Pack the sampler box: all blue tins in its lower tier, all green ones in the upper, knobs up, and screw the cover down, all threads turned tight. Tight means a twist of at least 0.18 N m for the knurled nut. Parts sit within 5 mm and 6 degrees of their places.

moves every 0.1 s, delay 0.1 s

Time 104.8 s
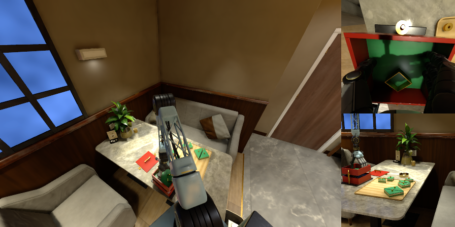C533 R489758397499600499560501580131t500429679i530583678m500584678r470584678e494572389

R500512500
R500508500
R500505500
R500502500r500524488
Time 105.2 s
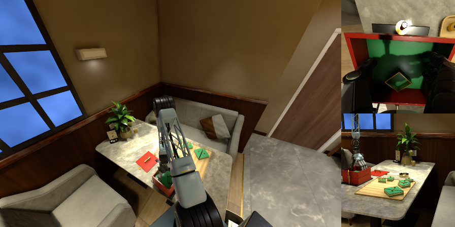C533 R489763397499600499560501580130t500430679i530583678m500584678r470584678e493578392

hold
Ri500525489m500524489
hold
Rt500464486i500518492m500518492r500518492
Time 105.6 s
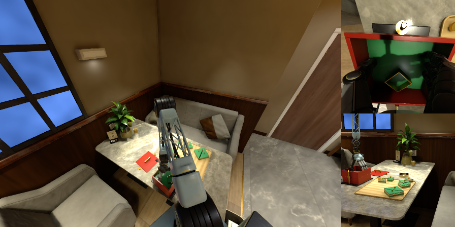C533 R489764398499600498560502580130t500430679i530584678m500584678r470583678e494579393

Rt500485494i500500498m500501498r500501498
R501501500502500498500t500494496i500492499m500493499r500493499
Rt500499497i500490500m500490500r500490500
R500500500t500495498i500491500m500490500r500495500
R500500501t500496499i500495500m500495500r500495500
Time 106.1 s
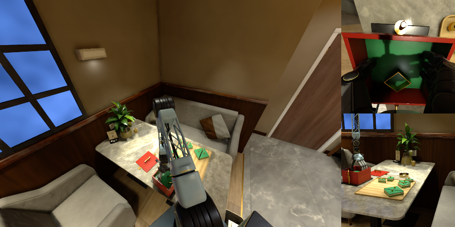C533 R490764398500600500560500580123t500429677i530575678m500575678r470575678e493579393

R501500501501500499500t500498499i500496500m500496500r500495500
R501497501t500501500
R500493501t500503500
R500485501t500506501i500496501m500496501r500496501
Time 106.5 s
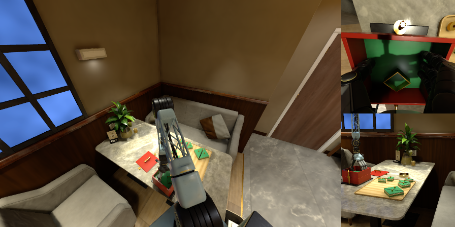C533 R490763398501600500560499580120t500426676i530569678m500569678r470569678e492578392

R500476500t500499500i500499500m500499500r500499500
R500468500t500500499
R500465499t500500499r500501500
R500469500r500501500
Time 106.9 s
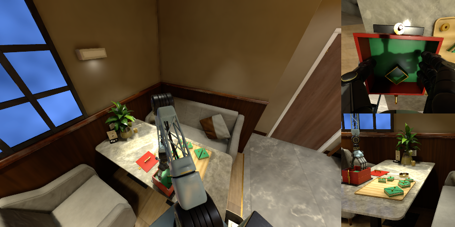C533 R490754398501600501560499580116t500428676i530568678m500568678r470567678e492570388

R500477499
R500486500
R500494500
R500498500
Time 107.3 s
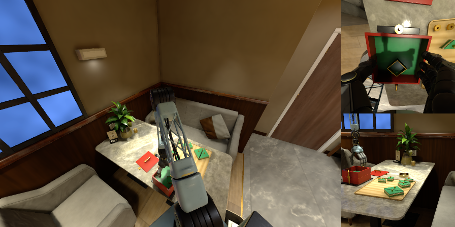C533 R490744398501600501560499580115t500429676i530568678m500568678r470568678e493560382

hold
hold
hold
Rt500498501i500506500m500502500r500506500
Rt500492502i500519498m500509501r500519498
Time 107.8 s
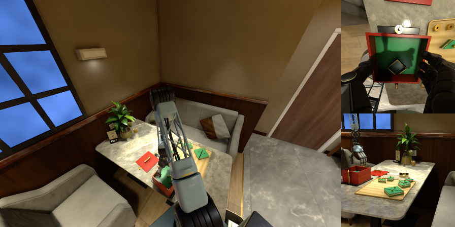C533 R490744398501600501560499580115t500429676i530568678m500568678r470568678e492560381

Rt500488502i500537491m500516501r500537491
Rt500484501i500547481m500518500r500547481
Rt500485499m500513499r500534483
Ri500519488r500519488
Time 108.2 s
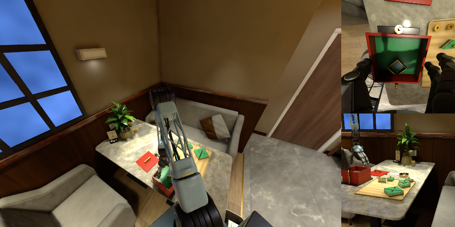C533 R490744398501600501560499580143t500418678i530604671m500584679r470604671e492560381

Ri500508494r500508494
hold
Rm500499500
R502500505500499500500t500504500m500495500
R504501512500498501500t500508500m500492500
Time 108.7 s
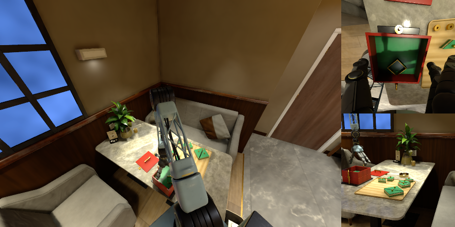C533 R490744398501600501560499580152t500407676i530623658m500590678r470624658e492560381

R509503527499496501500t500510500m500491500
R513505541499494501500t500510499m500490500
R517506552500493500500t500509499m500490500e523514516
R518506558500492500500t500508500m500489500
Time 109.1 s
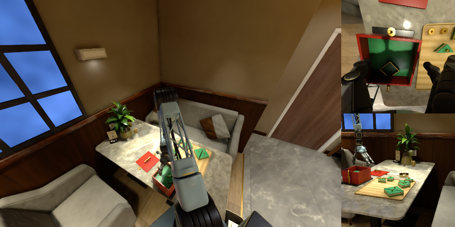C533 R493745408500600500555500583138t500418677i530623659m500579678r470623658e498562385

R519507560500492500500t500506500m500490500
R519507560501491500500t500506500m500489500
R519508559501491500500t500507500m500489500
R518508559501491500500t500508500m500489500
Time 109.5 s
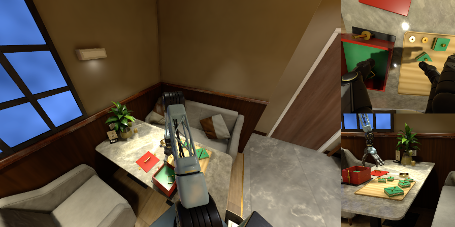C533 R500748433500600499545501589116t500426676i530623659m500566678r470623658e507571392

R518509560501492500500t500508500m500489500
R518509561501492500500t500508500m500489500
R518513559501492500500t500509500m500488500
R518518555501492500500t500509500m500488500
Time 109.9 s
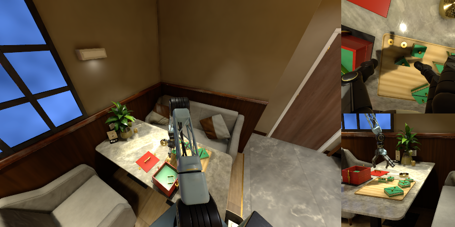C533 R508752458500600499533501594095t500435676i530623659m500553678r470623658e516583399

R514523541501494500500t500509500m500488500
R508524524501496500500t500509500m500488500
R502519509t500509500m500488500
R500511502t500509499m500488499
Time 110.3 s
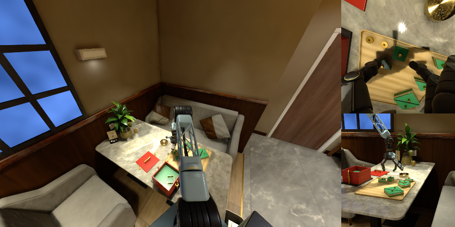C533 R513760475500600498524501597071t500444677i530623659m500538678r470623658e522600405

R500505500t500510499m500488499
R500502500t500511500m500495500
Rt500512500m500496500
Rt500512500m500498500
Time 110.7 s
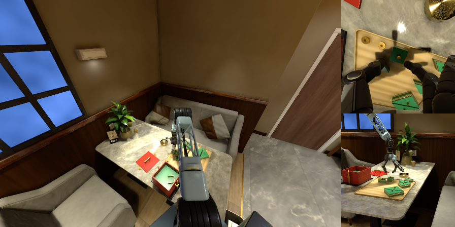C533 R513764476500600499524500597047t500455676i530623659m500525678r470623658e522603406

R500500500t500512500
Rt500512500
Rt500503499i500501499m500494499
Rt500501500i500502498m500500501
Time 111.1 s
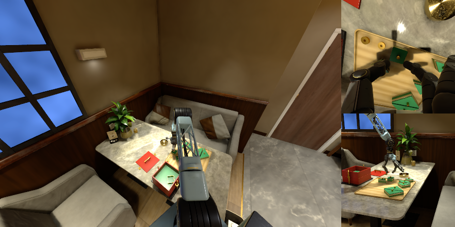C533 R513764476500600500524500597032t500469676i530623659m500524678r470623658e522603406

Rt500502500
R500502500t500505500i500502498m500499500
R500506502m500498500
R500509502t500505500
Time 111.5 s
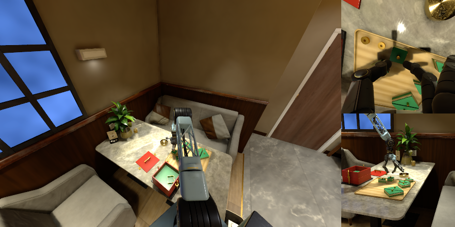C533 R513764476500600500524500597029t500471676i530623659m500523678r470623658e522603406

R499507501t500501500m500497499
R499507500501501500500t500504499i500501499m500492498r500499501
R500513500t500502500i500503497m500499500r500501499
R500518500t500502499i500503497m500498499
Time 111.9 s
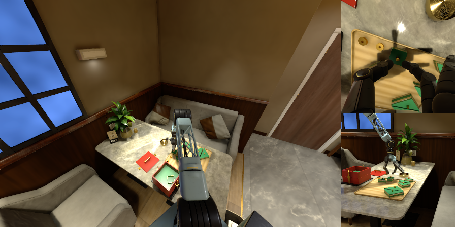C533 R513767477500600500525500597020t500475676i530621660m500518677r470623658e521606406

R500517500t500501500i500505496m500504501r500502498
R500511501t500502501i500504497m500501501
R500508499t500501500m500499500r500502498
R500506500t500503499i500498502m500493498r500499500
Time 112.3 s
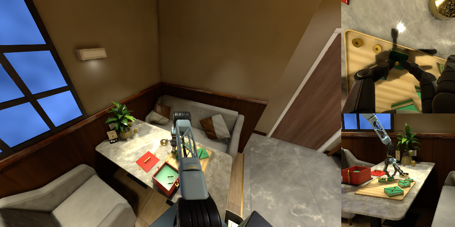C533 R513773477501600500525500597018t500478675i530624658m500519678r470623659e521612407

Rt500502500i500500499m500498500r500502498
R500503500t500503501m500497501
Rm500503501
Rt500503501
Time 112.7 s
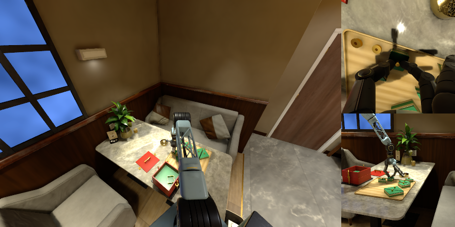C532 R513774477500600500525500597012t500480675i530621660m500515678r470620661e521613407

R500503500500500500500t500501499i500504496m500495498r500503497
R500502500t500504498i500501499m500489496r500499500
Rt500507497i500497502m500484494r500495504
R500501500i500495504m500487495r500493505
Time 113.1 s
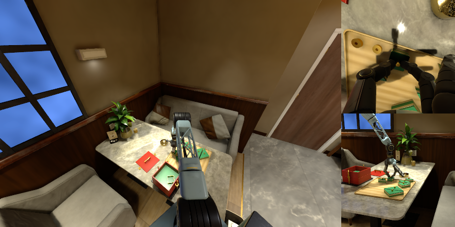C533 R513774477500600499525500597010t500481675i530618662m500515677r470620661e521613407

R500500499i500495504r500495504
R500499499i500497502r500497502
R500498500i500498502r500499501
R500496501t500508497i500498501
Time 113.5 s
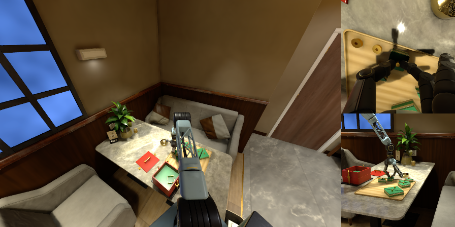C533 R513774476500600500525500597008t500482675i530611669m500513677r470610669e521612407

R500493500i500498501r500498501
R500487500
R500477499
R499465495500499500500r500496502
